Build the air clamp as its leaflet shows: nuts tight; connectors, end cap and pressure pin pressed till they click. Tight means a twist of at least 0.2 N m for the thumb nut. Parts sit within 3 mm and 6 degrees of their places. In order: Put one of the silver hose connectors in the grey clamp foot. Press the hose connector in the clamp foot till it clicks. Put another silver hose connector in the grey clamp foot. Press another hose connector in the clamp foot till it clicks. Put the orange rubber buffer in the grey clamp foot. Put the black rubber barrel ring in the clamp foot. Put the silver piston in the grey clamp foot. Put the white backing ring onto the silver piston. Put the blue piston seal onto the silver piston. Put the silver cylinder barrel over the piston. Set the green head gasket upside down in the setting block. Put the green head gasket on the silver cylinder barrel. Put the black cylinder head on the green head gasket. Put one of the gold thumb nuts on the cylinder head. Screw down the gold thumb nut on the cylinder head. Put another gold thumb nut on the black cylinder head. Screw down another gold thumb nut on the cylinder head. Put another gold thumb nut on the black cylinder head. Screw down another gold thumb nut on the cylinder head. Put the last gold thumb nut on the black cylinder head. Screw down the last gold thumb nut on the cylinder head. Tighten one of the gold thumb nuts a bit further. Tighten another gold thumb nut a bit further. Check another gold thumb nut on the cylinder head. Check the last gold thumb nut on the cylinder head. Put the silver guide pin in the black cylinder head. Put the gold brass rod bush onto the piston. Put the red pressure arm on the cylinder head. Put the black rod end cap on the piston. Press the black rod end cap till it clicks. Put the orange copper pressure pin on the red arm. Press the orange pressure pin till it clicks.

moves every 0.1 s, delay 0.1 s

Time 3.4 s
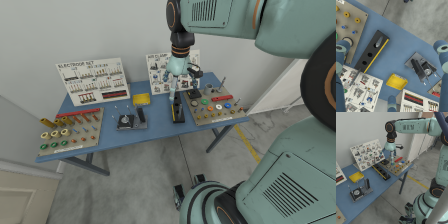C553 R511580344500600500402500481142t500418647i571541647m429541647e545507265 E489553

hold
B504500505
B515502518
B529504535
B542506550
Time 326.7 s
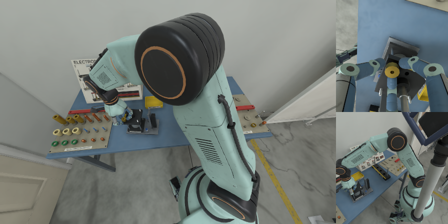C554 R439628328500600500519500598027t500479647i519511647m481511647e504523288 E476554

Rt500505500i496498500m499500500
Rt500499500i496497500m499500500
Rt500504498i496497498m506496497
R500500500500502500500t500509496i490494495m514492494
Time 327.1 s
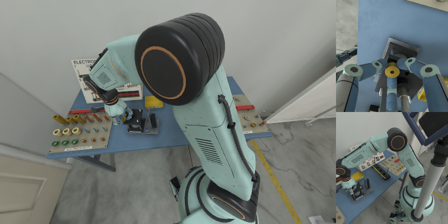C554 R439628328500600500519500598023t500482647i516509647m481511647e504523288 E476554

R500500500500514500500t500511495i488494493m516491493
R500499500500527500500t500512494i486493492m516491492
R500499500500540500500m515490492
R500499500500549500500t500511495m515489492
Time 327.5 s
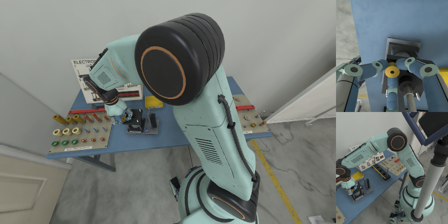C554 R439628328500600500546500589019t500484646i515507646m484511647e504523288 E476554

R501499500500552500500t500512494i483493491m516487490
R501500500500551500500t500514493i481493489m518486489
R500499500500542500500t500515492i479492487m520486487
R500499500500530500500i479492488
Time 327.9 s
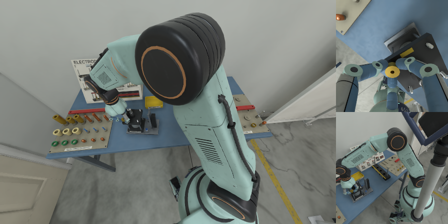C554 R440628328500600500594500533019t500484646i515507646m484510647e504523288 E476554

R500499499500516500500i479493488
R500499499500505500500t500513494i482495491m517488490
Rt500511495i483496492m515489492
Rt500513494i481495490m517487490
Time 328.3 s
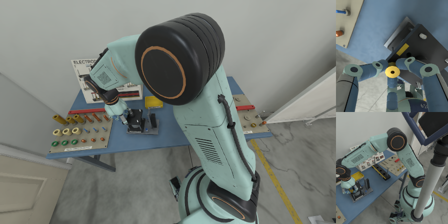C554 R439628328500600500599500513019t500484646i516507646m484510646e504523288 E476554

Rt500510495i485495492m514490492
Rt500504499i495498498m505497498
Rt500499500i501500500m499501500
Rt500497500i502501500m497501500
Rt500495500i504502500m496502500
Rt500492500i505504500m494503500
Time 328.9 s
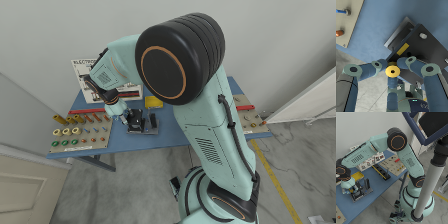C554 R439628328500600500599500513023t500482647i518508647m482511647e504523288 E476554

Rt500494500i505504500m497502500
Ri502503500
R500500500500497500500
R500500500500477500500
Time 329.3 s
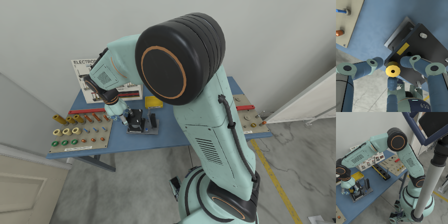C554 R439628328500600500599500513035t500475646i523512647m478513647e504523288 E476554

R500500500500456500500
R500500500500447500500m500499500
R500501500500445501500
R500501500500445501500
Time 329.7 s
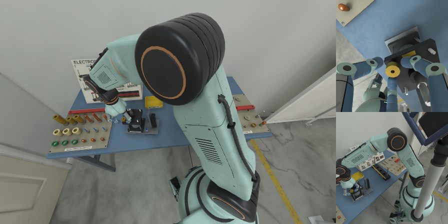C554 R439628328500600500578500563035t500475646i522513647m478513647e504523288 E476554

R500500500500449500500
R500499500500468500500
R500500500500489500500
hold
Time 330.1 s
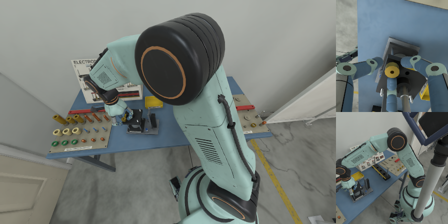C554 R439628328500600499520501598035t500475646i522513647m478513647e504523288 E476554

hold
Rt500505500i495497500m505497500
hold
Rt500505500m505497500
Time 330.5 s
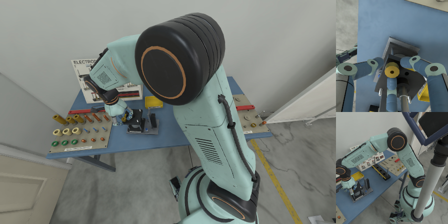C554 R439628328500600499519501598030t500477646i520512647m480511647e504523288 E476554

Rt500505500i495497500m505497500
Rt500505500i495497500m501500499
Rt500505500i495497500
Rt500503499i496498498m506496498
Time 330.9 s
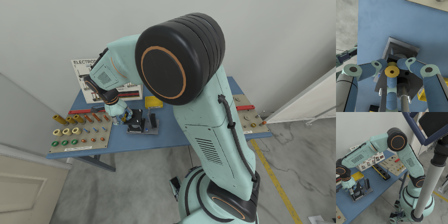C554 R439628328500600499519501598021t500483647i515509648m482511647e504523288 E476554

Rt500507496i490494494m513492494
R500500501500502500500t500511494i485491491m518489491
R500500501500514500500m517490491
R500500501500528500500i486493492m516491492
R500500500500540500500
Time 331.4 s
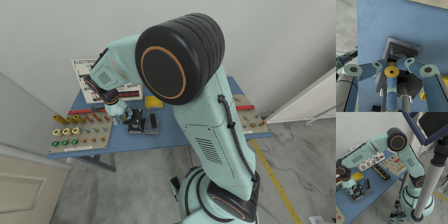C554 R439628328500600499528501596019t500483646i515508646m484509647e504523289 E476554

R500500500500548500500t500512494i485493491m516490491
R500500500500552500500t500513493i483491490m518489490
R500500500500552500500t500515492i481490488m520488488
R500500499500542500500i480490488m521487487
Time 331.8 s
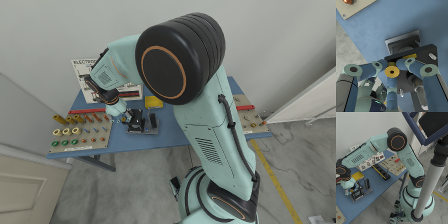C554 R440628328499600499582501557019t500483646i515508646m484509647e504523288 E476554

R500500499500530500500
R500499499500516500500m520487488
R500499499500505500500
hold
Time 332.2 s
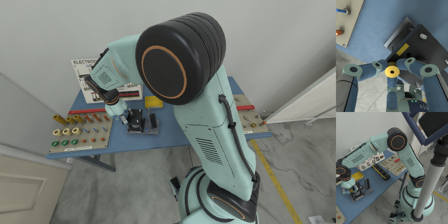C554 R440628328499600500599501513018t500484646i515508646m485509647e504523288 E476554

hold
Rt500508497i489495495m511493495
Rt500501500i499500500m501500500
Rt500498500i502501500m498501500
Rt500496500i503502500m496502500
Rt500493499i506503499m494503499
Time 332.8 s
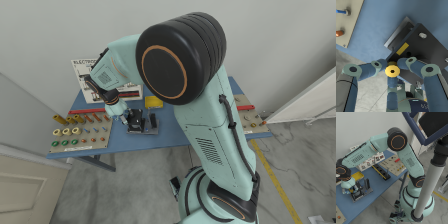C554 R440628328499600500599501512023t500482646i517509647m483511647e505523288 E476554

Rt500493500i506504499
Rt500496500i504503500
Ri501501500
R500500500500487500500
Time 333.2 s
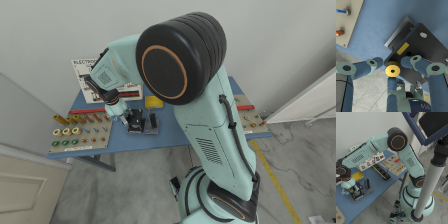C554 R440628328499600500599501512035t500475646i523513646m478513646e505523288 E476554

R499500500500465500500
R499500500500450500500
R500500500500446500500
R501500500500445500500
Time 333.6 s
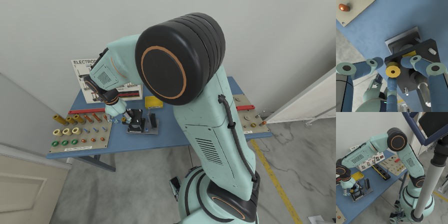C554 R439628328500600499578501563035t500475646i523513646m478513646e504523288 E476554

R500500500500445500500
R500500500500457500500
R500501500500480500500
hold
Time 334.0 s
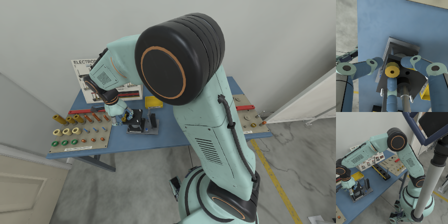C554 R439628328500600499520501598035t500475646i523513646m478513646e504523288 E476554

R500500500
hold
Rt500504500i496498500m503498500
hold
Rt500504500m503498500
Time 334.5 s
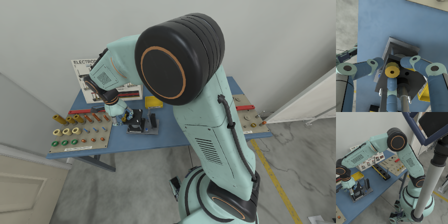C554 R439628328500600499519501598032t500477646i521512646m479513646e504523288 E476554

Rt500504500i496498500m504498500
Rt500504500m503498500
Rt500504500i496498500m504498500
Rt500504500i496498500m499500500
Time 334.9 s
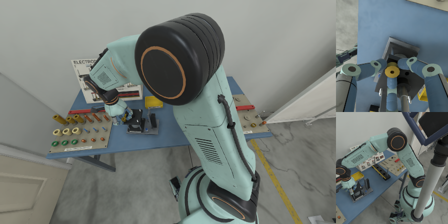C554 R439628328500600499519501598023t500482646i517510646m482511647e504523288 E476554

Rt500499500i499500500m501499500
Rt500505497i492495496m509495496
Rt500510495i487492492m515491492
Rt500511495i487492492
hold
R500500500500507500500
R500500501500520500500
R500500501500534500500
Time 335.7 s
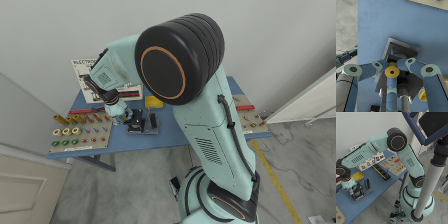C554 R440628328500600499528501596019t500483646i515508646m484510646e504523289 E476554

R500500500500545500500
R500499500500551500500i486494493m514491493
R500499499500552500500t500512494i484492491m515490491
R500499499500547500500t500514493i482491490m517489490
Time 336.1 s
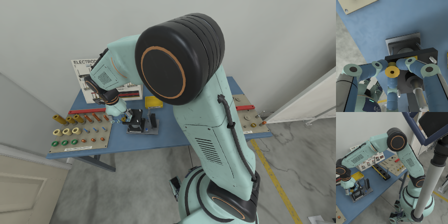C554 R440628328500600499582501557019t500484646i516508646m484510646e504523288 E476554

R500499499500537500500i481491489m517488489
R500499499500523500500i480491489
R500499499500510500500
hold
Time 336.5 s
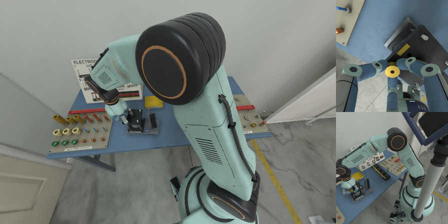C554 R440628328499600499599501515018t500484645i516508646m485510645e505523288 E476554

hold
Rt500511495i485493492m512490493
Rt500504499i495498498m504497498
Rt500499500i501500500m499501500
Rt500497500i502502500m497502500
Rt500495500i503502500m496502500
Rt500493500i504504500m494502500
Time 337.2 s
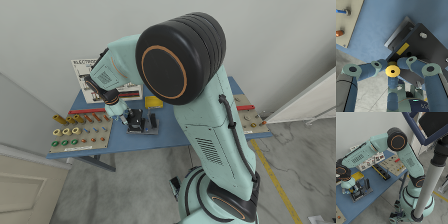C554 R440628328499600499599501512023t500482646i518509646m484511646e505523288 E476554

Rm496501500
Rm497500500
R500500500500496500500m499500500
R500500500500477500500m499500501
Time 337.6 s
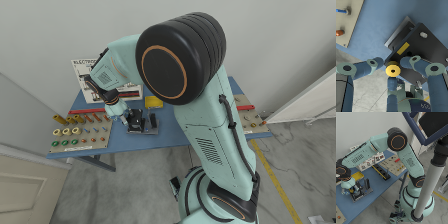C554 R440628328499600499599501513034t500475646i522513646m479513646e505523288 E476554

R500500500500456500500t500499501
R500500501501447500500
R500500501501445500500
R500500500500445500500
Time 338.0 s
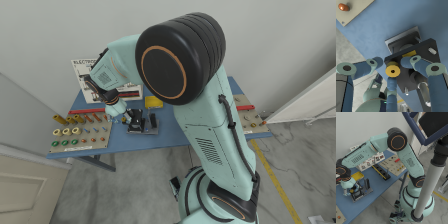C554 R440628328500600500578500562036t500474647i522513646m477513647e504523288 E476554

R500500500500448500500
R500500500500468500500
R500500500500489500500
hold
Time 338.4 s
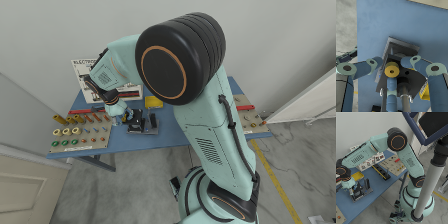C554 R440628328500600500521500598036t500474647i522513646m477513647e504523288 E476554

hold
Rt500506500i496498500m505497500
hold
Rt500506500i496498500m505497500
Rt500506500i496497500m505497500
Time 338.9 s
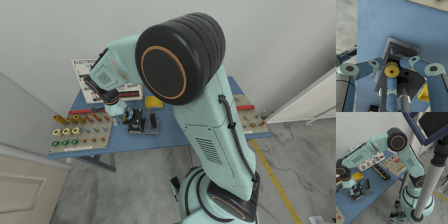C554 R440628328500600500519500598028t500478647i520512647m481511647e504523288 E476554

Rt500506500i496497500m505497500
Rt500501499i496498500m500500499
Rt500503499i499500500m503498499
Rt500509496i492495496m511494495
R500500500500502500500t500514494i486492492m517490491
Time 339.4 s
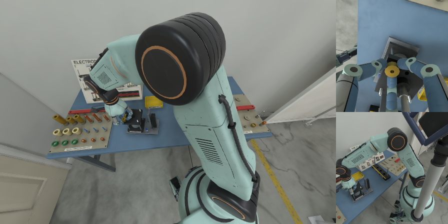C554 R439628328500600500520500598022t500482647i516510647m482510647e504523288 E476554

R500500500500513500500t500514494i486492492m517490491
R500500500500527500500t500513494
R500499500500540500500
R500499500500549500500t500513494i484493492m516489491
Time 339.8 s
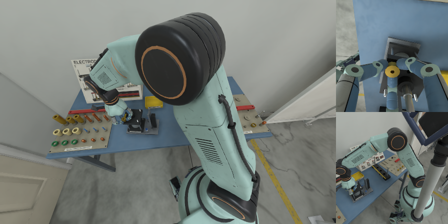C554 R440628328500600500539500592019t500484647i516508646m484510647e504523288 E476554

R500500500500552500500t500515493i482492490m517487489
R500500500500551500500t500516492i480491489m519486488
R500499500500542500500t500517491i479490488m520486487
R500500500500530500500
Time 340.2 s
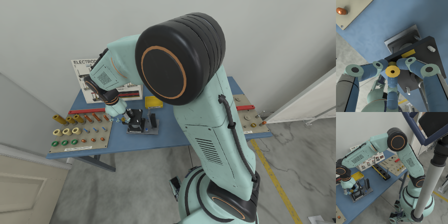C554 R440628328500600500592500540019t500484647i516508646m485510647e504523288 E476554

R500500500500516500500t500514493i482492490m516487490
Rt500512494i485494492m513488492
hold
hold
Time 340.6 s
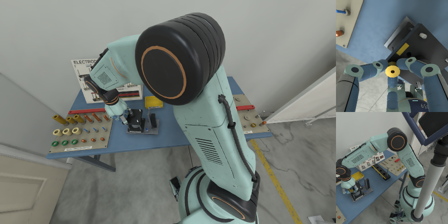C554 R440628328500600500599500512019t500484647i516509646m485510647e504523288 E476554

Rt500506497i492497496m507494496
Rt500501500i500499500m501500500
Rt500498500i502501500m498501500
Rt500496500i503502500m497502500
Rt500491500i506504500m493503500
Rt500492500i506504500m494502500
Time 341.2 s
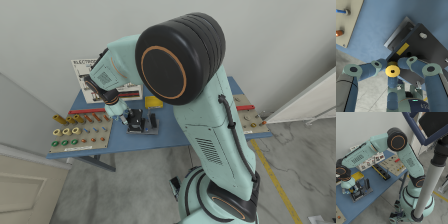C554 R439628328500600500599500513024t500481647i519510646m483511647e504523288 E476554

Rt500496499i503502500
Ri500501500m499500499
R500500500500488500500
R500500500500466500500
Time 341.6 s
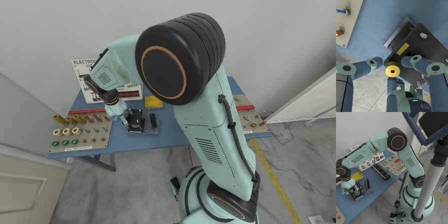C554 R440628328500600500599500513036t500474646i523513646m477513647e504523288 E476554

R500500500500450500500
R500499500500445500500
R500499501500445500500
R500500501500445500500
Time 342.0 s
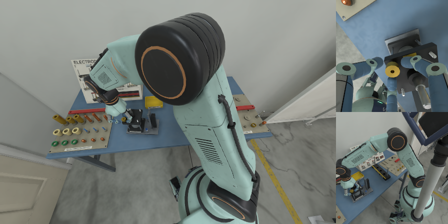C554 R440628328500600500571500570035t500474646i522513646m478513646e504523288 E476554

R500500500500457500500
R500500500500480500500
hold
hold
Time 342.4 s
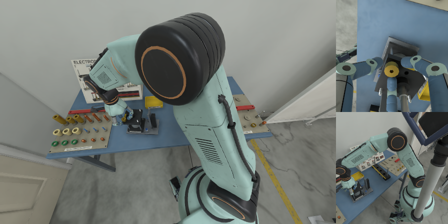C554 R440628328500600500519500598035t500474646i522513646m478513646e504523288 E476554

Rt500504500i496498500m503498500
hold
Ri496497500m503498500
Rt500504500i496497500m503498500
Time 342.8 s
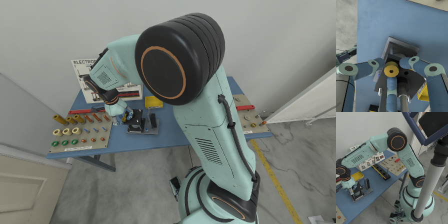C554 R440628329500600500519500598029t500478646i519512646m480512646e504523288 E476554

Ri496497500m503498500
Rt500504500i496498500m503498500
Rt500499500i496498500m504498500
Rt500502499i496498498m503498499
Rt500508497i489494494m510494495
Rt500515493i482490489m517490490
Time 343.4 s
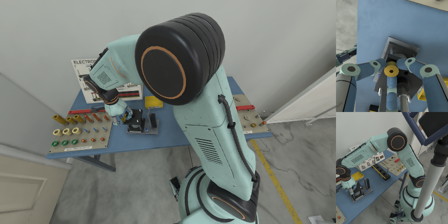C554 R440628329500600500519500598022t500480646i515508647m483510647e504523288 E476554

Rt500511495i487493492m513492492
Ri487493493m513492493
R500500500500502500500
R500500499500514500500m512492493
R500500499500528500500
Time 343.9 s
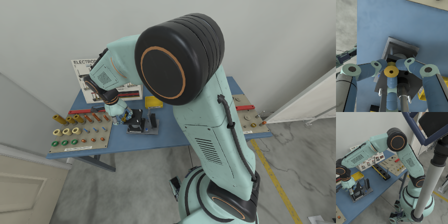C554 R439628328500600500523500597019t500482646i514507646m484510646e504523288 E476554

R500500499500540500500
R500500499500548500500t500511495i485493492m514489492
R500500499500552500500t500512494i483492490m516488490
R500500499500551500500t500514494i481490489m518487489
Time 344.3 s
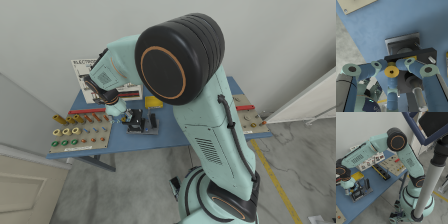C554 R439628328500600500576500565019t500483645i514508646m484510646e504523288 E476554

R500500499500542500500
R499499499500531500500
R499499499500517500500t500513493i481491489
hold
